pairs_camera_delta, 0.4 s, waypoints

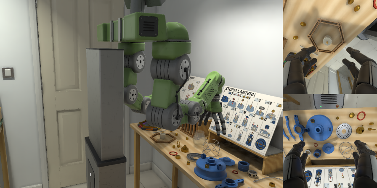R 367 178 1235, -1 98 20, -39 -19 90, 126, tips 18 -74 147, 18 74 147, -18 74 147, -18 -74 147. L 139 188 1610, -13 96 25, -47 16 -87, 80, tips 18 52 147, 18 -45 147, -18 -45 147, -18 45 147. Base. Camera 1431, 2 -98 -20

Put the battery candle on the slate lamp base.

R: position x=+0 y=+0 z=+0 | L: position x=+1 y=+39 z=+27 rotation rx=+1.6 ry=+19.2 rz=+6.1 grip=-23 thumb thumb_x=+0 thumb_y=-15 thumb_z=+0 index index_x=+0 index_y=+9 index_z=+0 middle middle_x=+0 middle_y=+9 middle_z=+0 ring ring_x=+0 ring_y=-9 ring_z=+0 | base forward=+0 left=+0 turn_left=+0.0
